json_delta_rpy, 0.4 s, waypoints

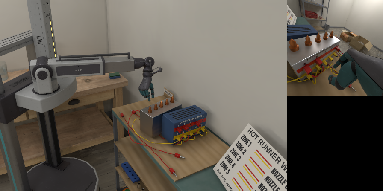R 620 296 993, 34 1 -94, -12 -99 -5, 11, tips 15 27 122, 15 69 123, 6 37 87, -8 31 78, -18 33 70. Base. Camera 1206 -1182 1884, -35 80 -48, 92 40 1

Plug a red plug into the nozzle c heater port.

{"arm": {"position": {"x": -13.4, "y": -4.1, "z": -0.5}, "rotation": {"roll": -2.3, "pitch": 1.8, "yaw": 13.6}, "thumb": {"thumb_x": 0.1, "thumb_y": -0.2, "thumb_z": 0.0}, "index": {"index_x": -0.1, "index_y": 0.1, "index_z": 0.0}, "middle": {"middle_x": 0.1, "middle_y": -0.7, "middle_z": -0.6}, "ring": {"ring_x": -0.1, "ring_y": -0.3, "ring_z": -0.7}, "little": {"little_x": 0.3, "little_y": 0.1, "little_z": 0.1}}, "base": {"forward": 0.0, "left": -0.1, "turn_left": 0.0}}
